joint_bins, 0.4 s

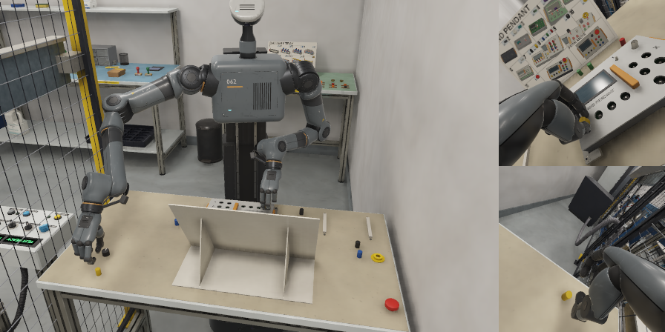R joints 27 74 -52 82 50 -33 48, 608 -513 70, 0 0 -100, 97 -26 0, 14, tips 17 25 108, 26 67 109, 6 43 75, -13 40 66. L joints -21 25 -54 130 -24 -68 39, 329 46 52, 0 0 -100, -97 26 0, 6, tips 17 -36 123, 25 -59 124, 6 -58 124, -14 -43 56. Torso joints 745. Camera 1590 -121 863, -89 7 -45, 8 100 0

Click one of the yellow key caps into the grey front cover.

128 128 128 128 128 128 128 38 128 128 128 128 128 128 128 128 128 128 128 128 128 128 128 128 128 128 128 29 126 144 133 128 119 130 128 118 132 128 128 128 128
